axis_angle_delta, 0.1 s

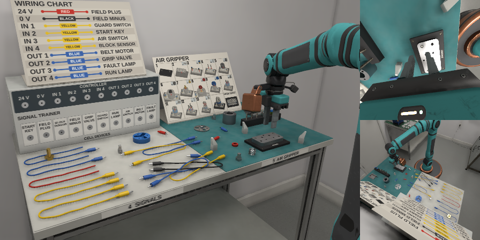R 626 -42 66, 0 0 -100, -94 -33 0, 29. Base. Camera -397 497 485, 92 -17 -35, -17 -98 2

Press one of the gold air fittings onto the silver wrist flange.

position: 6.7 -3.7 1.3; rotation: 0.00 -0.02 -1.00 7.1; gripper: 2.4
